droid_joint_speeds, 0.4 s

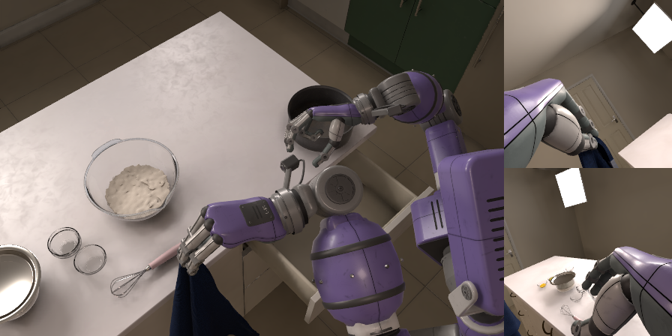R joints -11 87 91 126 -86 65 -104, 431 -277 1260, 45 64 -62, 89 -38 26, 45, tips 15 17 124, 24 77 125, 6 77 125, -10 40 66. L joints 162 5 -84 65 -141 98 -112, 614 30 1427, 68 31 -67, -60 -29 -75, 0, tips 13 -39 125, 20 -49 125, 3 -50 126, -12 -47 122. Torso joints 375. Camera 510 310 2047, 3 -57 -82, -100 -5 0

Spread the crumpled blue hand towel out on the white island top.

[0.00, 0.00, 0.00, 0.00, 0.00, 0.00, 0.00, 0.53, 0.000, 0.000, 0.000, 0.000, 0.000, 0.000, 0.000, 0.000, 0.000, 0.000, 0.000, 0.000, -0.03, -0.38, -0.25, -0.71, -0.10, 0.25, 0.01, 1.00, 0.000, 0.000, 0.000, 0.000, 0.000, 0.000, 0.000, 0.000, 0.000, 0.000, 0.000, 0.000, 0.000]
